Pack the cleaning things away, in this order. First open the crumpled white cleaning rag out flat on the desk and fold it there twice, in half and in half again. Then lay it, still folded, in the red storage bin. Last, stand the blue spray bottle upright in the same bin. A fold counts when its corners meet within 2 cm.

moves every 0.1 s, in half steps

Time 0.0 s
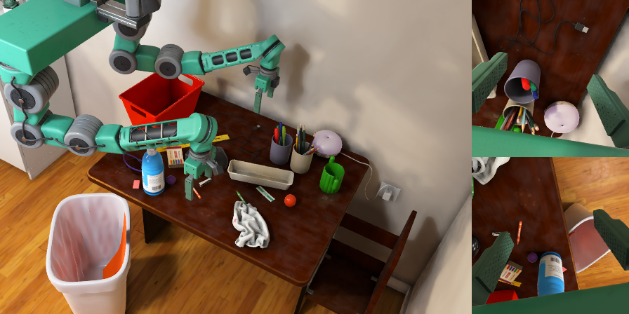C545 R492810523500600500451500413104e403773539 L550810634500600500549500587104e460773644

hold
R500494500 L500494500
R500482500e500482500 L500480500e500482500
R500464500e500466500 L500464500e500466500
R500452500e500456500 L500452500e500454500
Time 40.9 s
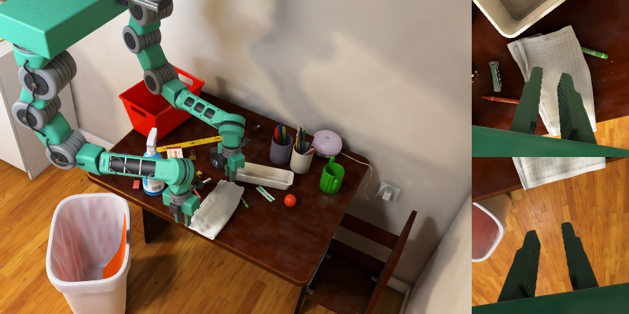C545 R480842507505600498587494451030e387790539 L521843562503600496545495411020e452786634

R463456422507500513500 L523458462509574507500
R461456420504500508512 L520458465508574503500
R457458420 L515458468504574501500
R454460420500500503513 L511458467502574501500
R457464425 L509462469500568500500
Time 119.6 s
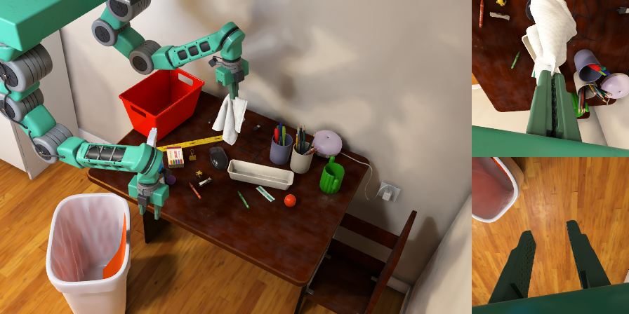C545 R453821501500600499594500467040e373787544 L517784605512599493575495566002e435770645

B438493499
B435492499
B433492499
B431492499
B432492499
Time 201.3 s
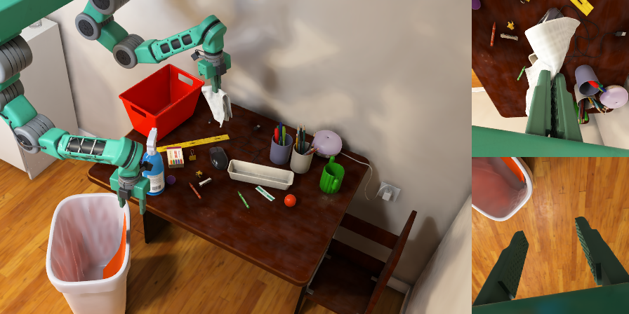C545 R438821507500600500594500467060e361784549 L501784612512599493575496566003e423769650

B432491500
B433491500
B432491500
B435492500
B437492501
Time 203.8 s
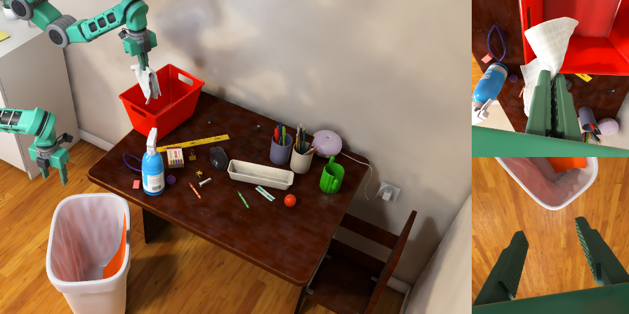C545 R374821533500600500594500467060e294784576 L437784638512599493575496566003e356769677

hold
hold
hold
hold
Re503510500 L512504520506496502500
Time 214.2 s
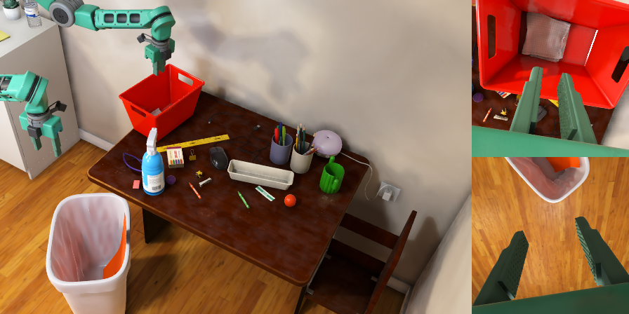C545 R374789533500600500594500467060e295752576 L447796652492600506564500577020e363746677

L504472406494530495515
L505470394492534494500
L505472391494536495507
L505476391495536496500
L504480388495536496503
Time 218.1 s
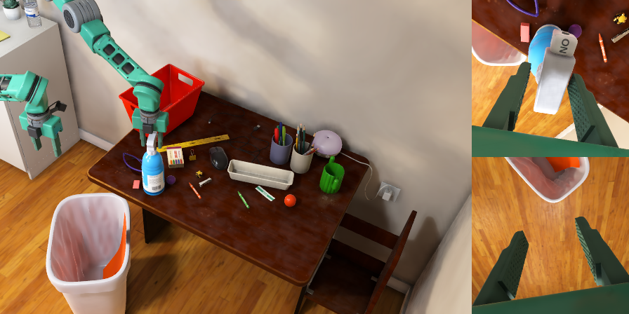C545 R374789533500600500594500467060e295752576 L450809565500600500599500487046e388725633

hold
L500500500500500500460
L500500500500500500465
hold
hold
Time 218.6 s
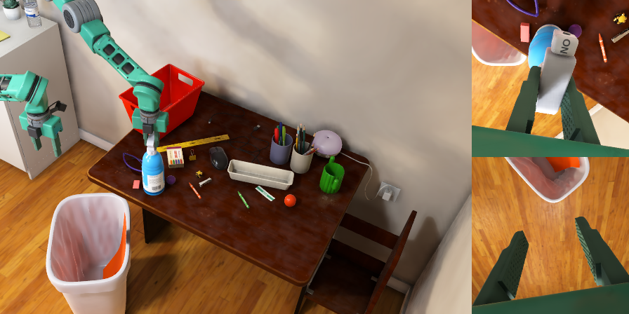C545 R374789533500600500594500467060e295752576 L450809565500600500599500487024e388725633

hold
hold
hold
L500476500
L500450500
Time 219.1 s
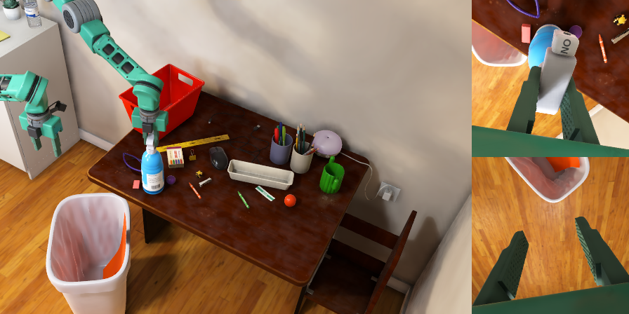C545 R374789533500600500594500467060e295752576 L450808565500600501599500487023e388725634

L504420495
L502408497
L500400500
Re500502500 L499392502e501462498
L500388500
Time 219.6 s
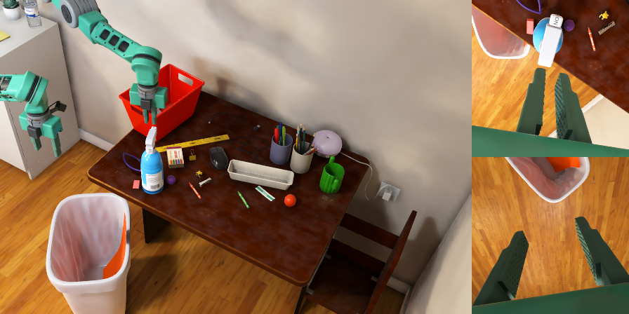C545 R374789533500600500594500467060e295752576 L450780565501600500599499487010e386721635

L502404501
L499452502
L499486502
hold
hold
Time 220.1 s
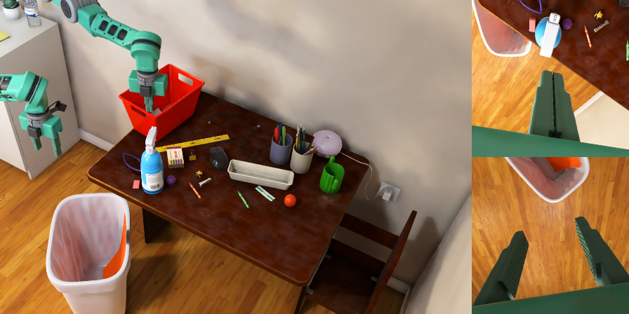C545 R374789533500600500594500467060e295752576 L450771565500600500599500487000e387716635

hold
L500520500500500500540
L497542500500502500540
L496560502500502500540
L497562500500502500540
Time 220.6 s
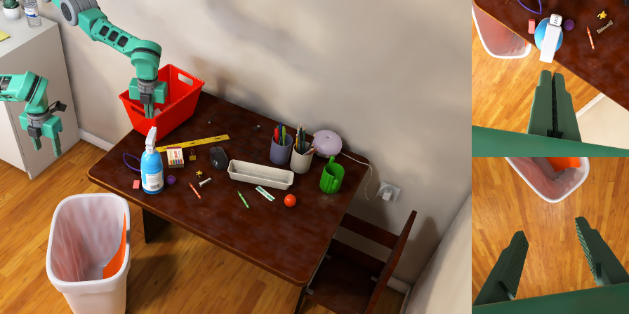C545 R374789533500600500594500467060e295752576 L450780565500600500599500486005e386719635

L497568500500502500540
L497566500500502500540
L496566502500502500532
L499560502498502499500
L497556500
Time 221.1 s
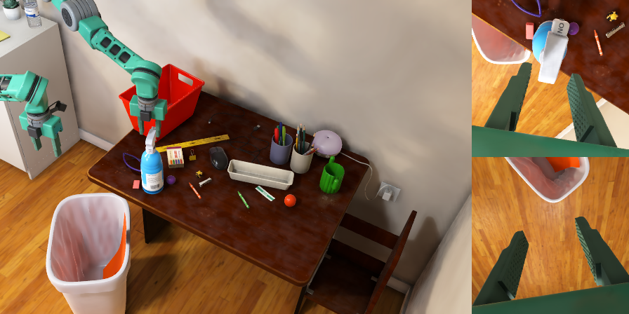C545 R374789533500600500594500467060e295752576 L449797565500600500599500484049e386724635

L500552500
L501548498
L500546500
L500540500
L500532500
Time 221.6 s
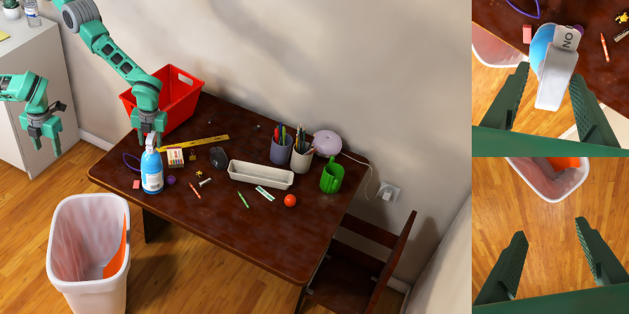C545 R374789533500600500594500467060e295752576 L449809565500600500599500484050e387726634

L501518498
L500508500
hold
L500500500500500500460
L500498500500500500460
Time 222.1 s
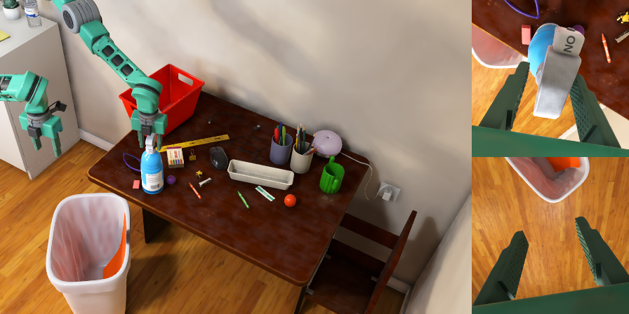C545 R374789533500600500594500467060e295752576 L449811565500600500599500484050e387726634

L500498500500500500460
L500500500
hold
L500500500500500500460
L500500500500500500462
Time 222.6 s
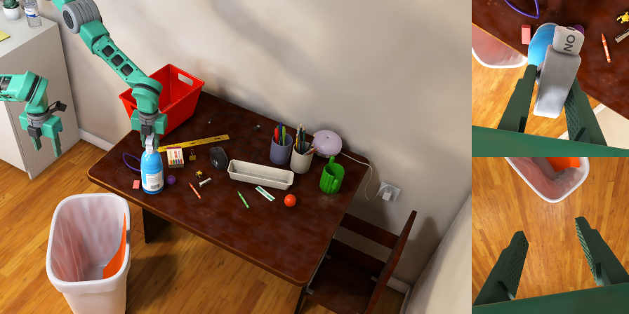C545 R374789533500600500594500467060e295752576 L449811565500600500599500484032e387726634

hold
hold
hold
hold
hold
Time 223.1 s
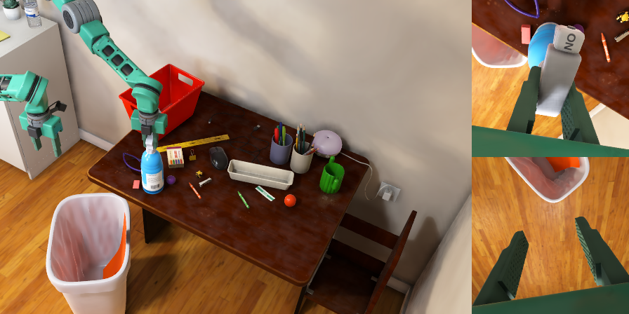C545 R374789533500600500594500467060e295752576 L449811565500600500599500484023e387725634

L499492502
L499482502
L501474498
L505472497
L503480500
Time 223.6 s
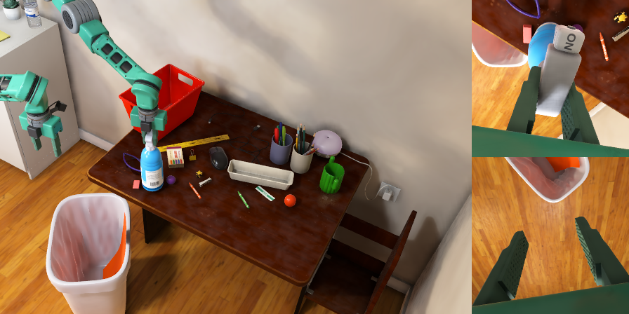C545 R374789533500600500594500467060e295752576 L449807566500600500599500484023e387726635

hold
L501494498
hold
hold
hold
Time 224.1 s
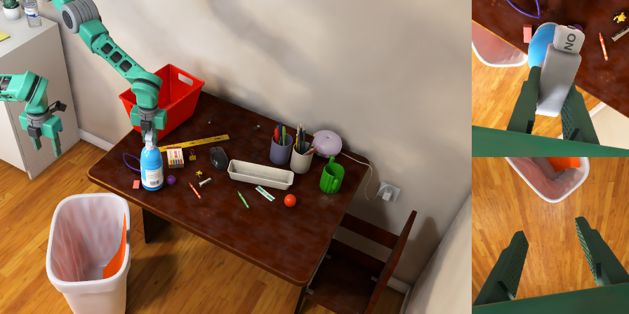C545 R374789533500600500594500467060e295752576 L449806566500600500599500484023e386726635

L501476498
L502452501
L503432505500502500500
L503428515
Re500502500 L506422528e493494522
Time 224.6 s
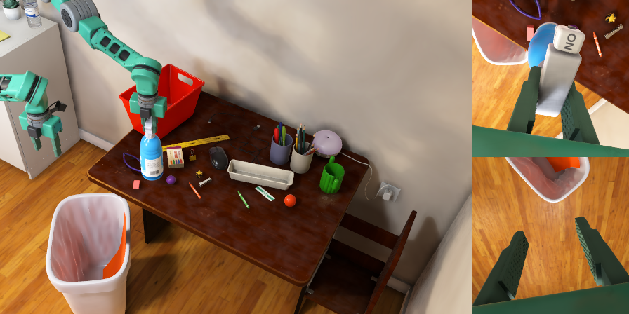C545 R374789533500600500594500467060e295752576 L449794567500600500599500483023e385726637

Re500504500 L507418539e492494527
L506418543
L505420545
L507418546
L507418549
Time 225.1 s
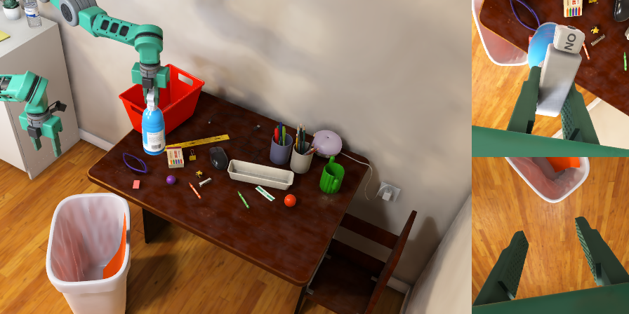C545 R374789533500600500594500467060e295752576 L451771580500600500599500483023e383725644

L509426559
L509438569
L511456583
L512472594
L511488601
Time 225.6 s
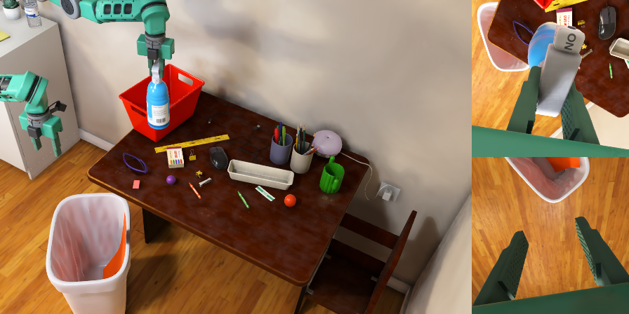C545 R374789533500600500594500467060e295752575 L453759601500600500599500483023e381723654

L513494602
L513498602
L514498601
L514498601
L513498602
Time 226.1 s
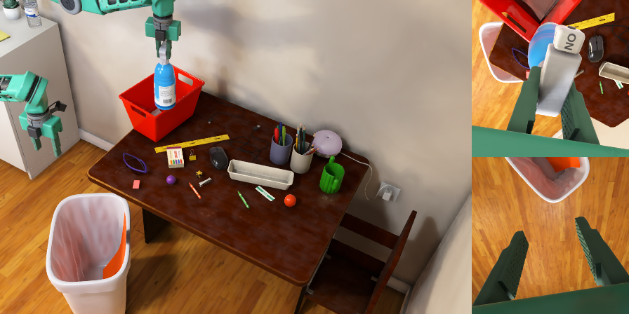C545 R374789533500600500594500467060e295752576 L456759627500600500599500483023e377726666

L511498601
L511498601
L513498602
L513498600
L513496600500500500500
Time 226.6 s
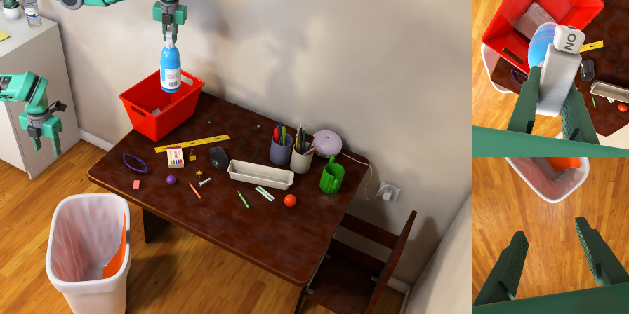C545 R374789533500600500594500467060e295752576 L459759652500600500599500483023e373727675

L512500597
L511516588
L508536570
L504558539e490526510
L502572514e489528504
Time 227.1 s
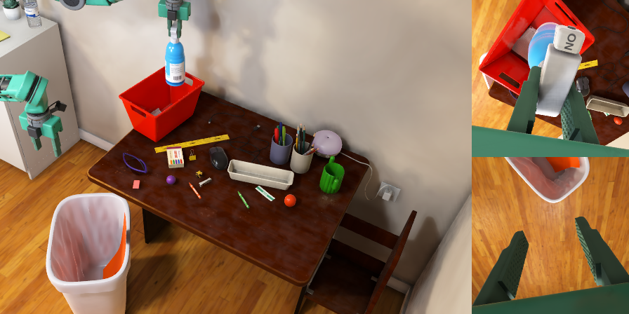C545 R374789533500600500594500467060e295753576 L462767672500600500599500483023e371730681

Re500498500 L500580500
L500580497
L500578497
L501580498
L500580500
